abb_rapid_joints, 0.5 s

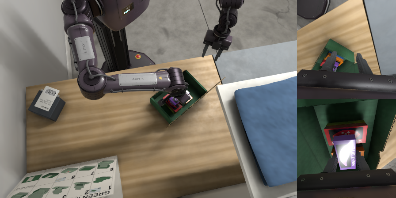R joints 90 33 -97 88 -68 7 61, 530 -78 75, 2 27 -96, -100 8 0, 43. L joints 110 46 -106 105 -68 14 88, 510 137 172, 12 -27 -96, 90 44 -1, 51. Torso joints 753. Base. Camera 672 -443 1054, -23 24 -94, 71 71 1
T_ROB_R: MoveAbsJ [89.5,33.0,-97.4,88.4,-68.4,7.3,60.8], vmax, fine, tool0;
T_ROB_R: g_MoveTo 42.8;
T_ROB_L: MoveAbsJ [109.6,46.2,-105.7,105.1,-67.7,14.3,87.8], vmax, fine, tool0;
T_ROB_L: g_MoveTo 50.5;
Set_torso [753.3];
Set_base [0.0,0.0,0.0];

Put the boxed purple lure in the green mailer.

T_ROB_R: MoveAbsJ [88.2,33.1,-97.8,88.0,-67.0,6.3,60.1], vmax, fine, tool0;
T_ROB_R: g_MoveTo 33.7;
T_ROB_L: MoveAbsJ [109.6,46.2,-105.7,105.0,-67.6,14.4,87.7], vmax, fine, tool0;
